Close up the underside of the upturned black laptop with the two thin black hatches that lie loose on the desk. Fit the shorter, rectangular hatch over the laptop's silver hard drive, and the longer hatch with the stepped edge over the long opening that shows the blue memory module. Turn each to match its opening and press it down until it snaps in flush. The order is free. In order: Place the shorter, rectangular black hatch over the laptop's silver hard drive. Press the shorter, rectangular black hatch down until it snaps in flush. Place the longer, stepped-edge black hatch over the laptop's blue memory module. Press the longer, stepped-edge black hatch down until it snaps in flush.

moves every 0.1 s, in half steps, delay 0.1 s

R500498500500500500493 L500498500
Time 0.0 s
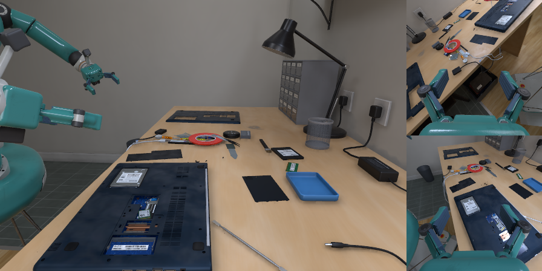C517 R445526357539537584591497459096e391454349 L404527502570546445429532437096e313461500

R515502495497504497500
R540506486493508492500
R565510475488512489500
R588514467485518486500
R602512464483524483500
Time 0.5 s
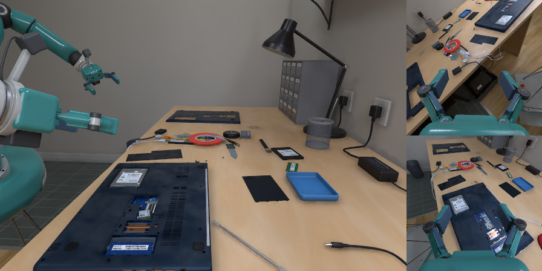C517 R456528353547540578588489453089e393455347 L404527502570546445429532437096e313461500

R606510463483526483500
R606506463484526484500
R606504463485528486500
R606502463487530488500
R606500465487532488500
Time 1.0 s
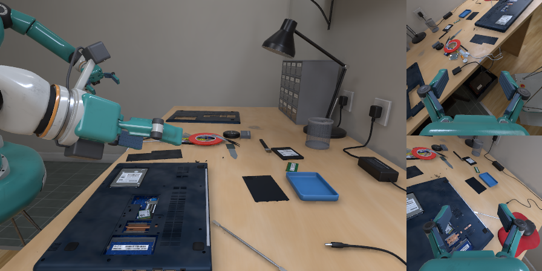C517 R489531342571542556570468436089e402461343 L404527502570546445429532437096e313461500

R607498467488534489500
R606498469490534491500
R606500471494536494500
R608502475494540496500
R609506485498544501500
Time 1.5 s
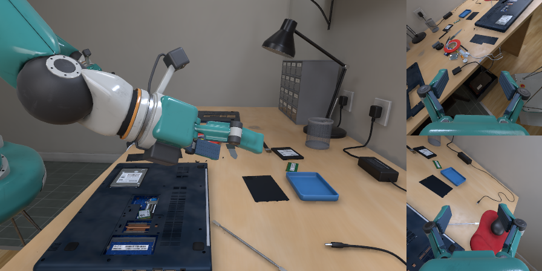C517 R519532334587540527544458420089e413468343 L404527502570546445429532437096e313461500

R607512496502546506500
R597524517507546514500
R581536544514546521500
R559542566517540526500
R537548582519530529500
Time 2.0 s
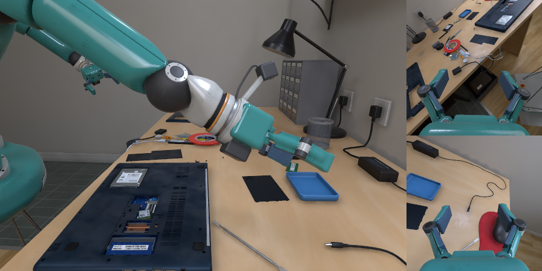C517 R541540341586551497516469406089e426476349 L404527502570546445429532437096e313461500

R521544590519522531500
R507544597519514531500
R493542602519508529500
R485540603516504528500
R482534593515502524500
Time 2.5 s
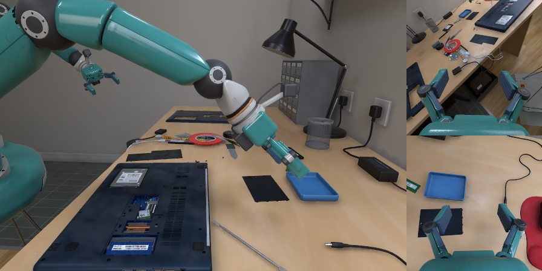C517 R544554370564577497507490401089e439486365 L404527502570546445429532437096e313461500

R481528579514500521500
R483522559510500516500
R487518543506500511500
R492512524505498507500
hold
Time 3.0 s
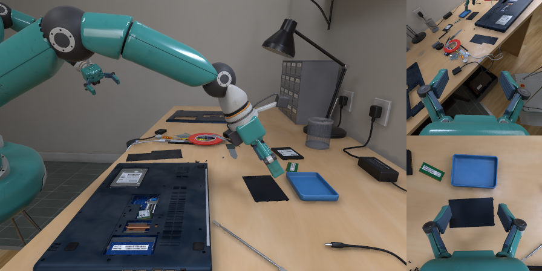C517 R540560385553584503507499400089e441489371 L404527502570546445429532437096e313461500

hold
R499496498
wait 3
R499494498
hold
hold
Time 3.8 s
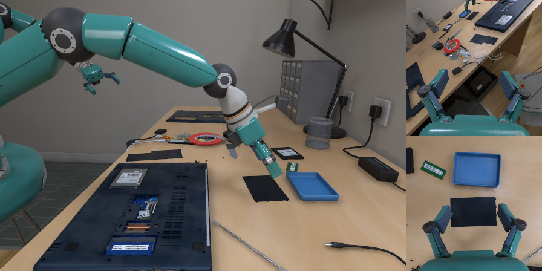C517 R540560386553585504508500400089e441490371 L404527502570546445429532437096e313461500

R498500501500500500496
R497512503
R494526506
R495536504
R498536501
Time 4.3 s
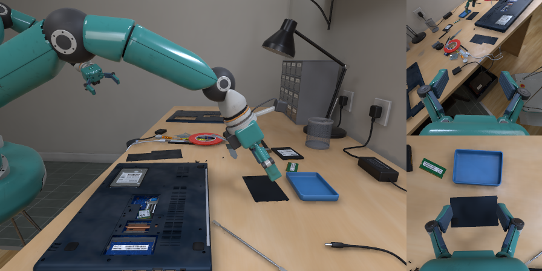C517 R539565386553585504508500400085e442491372 L404527502570546445429532437096e313461500

R500526500
R498514501
R497504499
hold
hold
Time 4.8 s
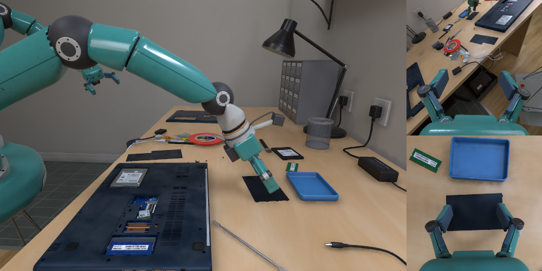C517 R539570387553585504508500400085e443493372 L404527502570546445429532437096e313461500

hold
R500500500
R500502500
R500506500
R500506500
R499506498
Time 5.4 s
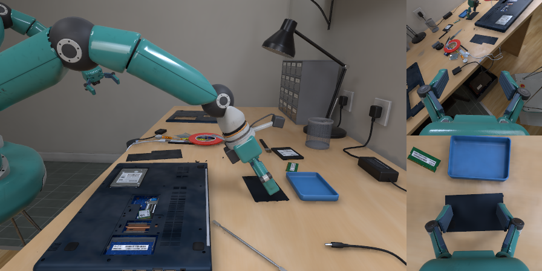C517 R539572387553585504508500400085e443493372 L404527502570546445429532437096e313461500

R499506498
R498508501
R498506501
R497506499
R499506498501500502500
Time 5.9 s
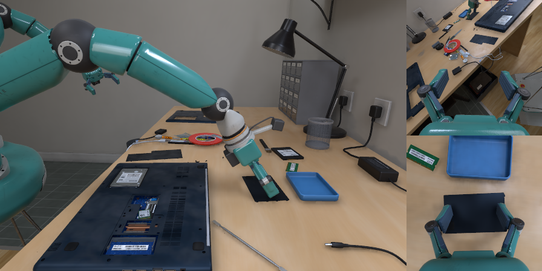C517 R539573387553584504508500400085e444494372 L404527502570546445429532437096e313461500

R500498500500500500500
R500498500500500500500
hold
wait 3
R499500498
R497504497501500502500
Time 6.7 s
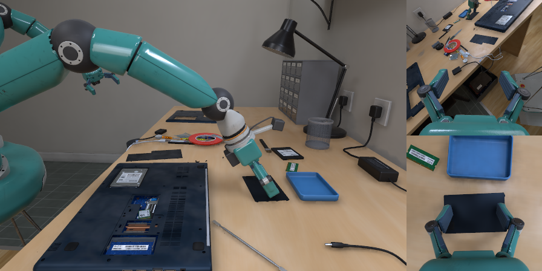C517 R539573387553585504508500400085e444494372 L404527502570546445429532437096e313461500

R497506497501502502500
R497508497501508502500
R494508496501514502500
R490508497501522502500
R490508495501530502500
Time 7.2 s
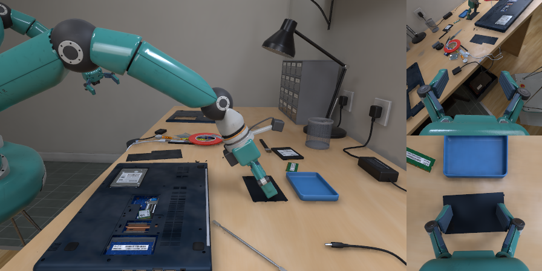C517 R539573386553585501501500400086e444494372 L404527502570546445429532437096e313461500

R490508495501532502500
R490508495501532502500
R490506497500534500500
R490506497500534500500
R490508497501534502500
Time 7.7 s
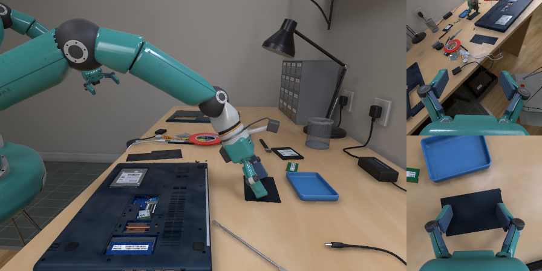C517 R536573385550585483468500405085e444494377 L404527502570546445429532437096e313461500

R490508497501532502500
R492508496501532502500
R492508494501534502500
R492508496500534500500
R492506496498534501500
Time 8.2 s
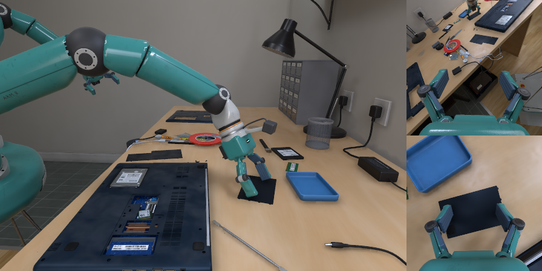C517 R534573384543585469442500419085e445498381 L404527502570546445429532437096e313461500

R493506498501534502500
R495508498501534502500
R495508498500534500500
R495508498500532500500
R497508499501526502500
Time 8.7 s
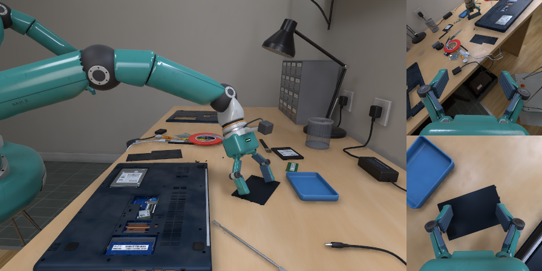C517 R533573383533585459422500438085e447504386 L404527502570546445429532437096e313461500

R497506499501520502500
hold
hold
hold
R497494499500500500503
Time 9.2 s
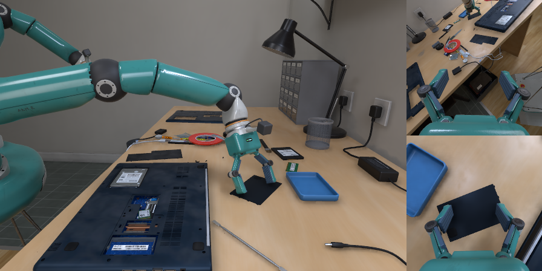C517 R533573383528585455415500447085e449511390 L404527502570546445429532437096e313461500

R501482497
R516466490498498494500
R533456484495494485500
R555446474491488474500
R573440468486482465500
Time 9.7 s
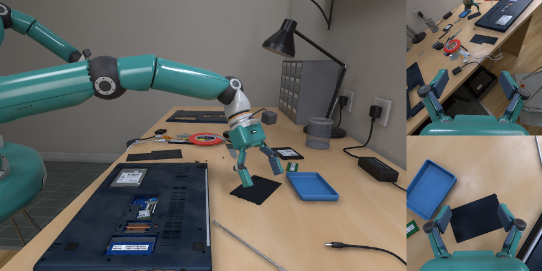C517 R538566381536581454417505444089e448510389 L404527502570546445429532437096e313461500

R580436470484478461500
R583432477484474459500
R580428487484468459500
R575428497482462462500
R567430510484458465500
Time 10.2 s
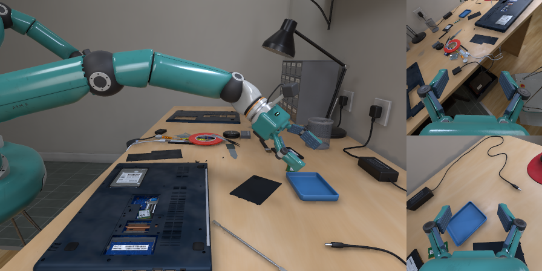C517 R560548374572555457439521424089e448507385 L404527502570546445429532437096e313461500

R559434522483456470500
R547444532483452474500
R537454540482450479500
R523466547482448485500
R511478549482448491500
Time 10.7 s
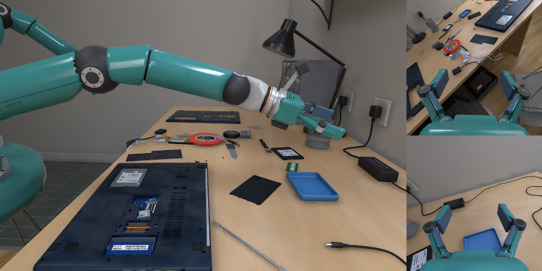C517 R574533384595529492487515402089e448504378 L404527502570546445429532437096e313461500

R498492549482450498500
R488504544484452502500
R477516542482452509500
R465530538480452516500
R453544529478454522500
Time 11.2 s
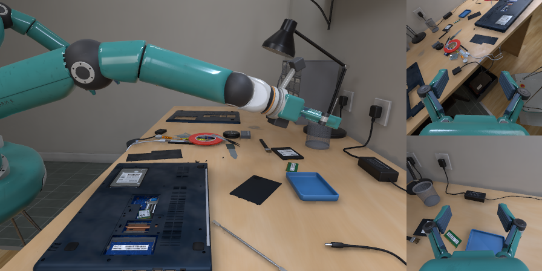C517 R569536396589535529532498405089e447502372 L404527502570546445429532437096e313461500

R443554518477456525500
R434560504478458529500
R426564494476462534500
R421562481475466536500
R419560467475470536500
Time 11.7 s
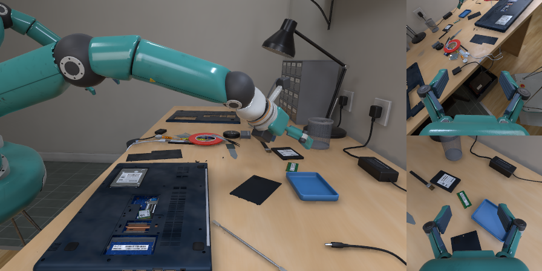C517 R553551397563562546563493423089e446501368 L404527502570546445429532437096e313461500

R424552463478476535500
R434542464481482530500
R449530469483488525500
R462518475488492519500
R476508485493494511500
